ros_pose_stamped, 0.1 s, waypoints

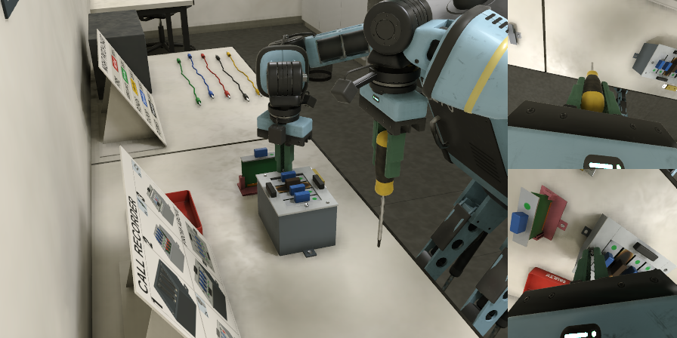R 478 -66 118, 1 -1 -100, -71 70 -1, 8. L 435 313 312, -1 0 -100, 1 -100 0, 29. Base. Camera 794 965 702, -20 -85 -48, -97 25 -4
right_pose: {position: {x: 0.4777, y: -0.0660, z: 0.1183}, orientation: {x: -0.386, y: 0.922, z: -0.006, w: 0.001}}
right_gripper: {position: 0.0079}
left_pose: {position: {x: 0.4355, y: 0.3128, z: 0.3123}, orientation: {x: 1.000, y: 0.005, z: -0.003, w: 0.000}}
left_gripper: {position: 0.0288}
base: {forward: 0.0000, left: 0.0000, turn_left: 0.000}

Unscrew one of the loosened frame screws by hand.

right_pose: {position: {x: 0.4779, y: -0.0663, z: 0.1183}, orientation: {x: -0.594, y: 0.805, z: -0.004, w: 0.004}}
right_gripper: {position: 0.0057}
left_pose: {position: {x: 0.4354, y: 0.3128, z: 0.3125}, orientation: {x: 1.000, y: 0.008, z: 0.000, w: -0.001}}
left_gripper: {position: 0.0000}
base: {forward: -0.0006, left: 0.0004, turn_left: 0.000}
